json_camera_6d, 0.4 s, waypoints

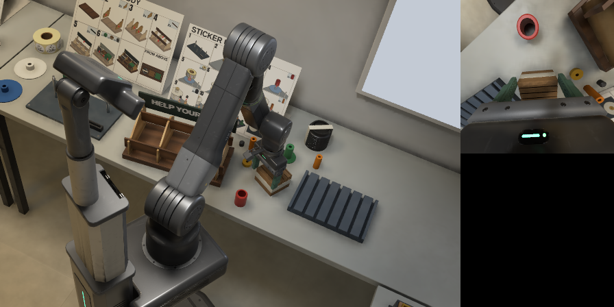R 111 70 1855, -11 64 76, -59 -66 47, 86. Base. Camera 1507, 11 -64 -76
{"arm": {"position": [0.111, 0.070, 1.855], "rotation": [-0.798, 0.398, -0.453, -0.592, -0.656, 0.468], "gripper": 0.086}, "base": [0.000, 0.000, 0.000]}

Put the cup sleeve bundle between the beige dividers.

{"arm": {"position": [0.112, 0.061, 1.846], "rotation": [-0.798, 0.396, -0.455, -0.592, -0.656, 0.468], "gripper": 0.076}, "base": [0.000, 0.000, 0.000]}
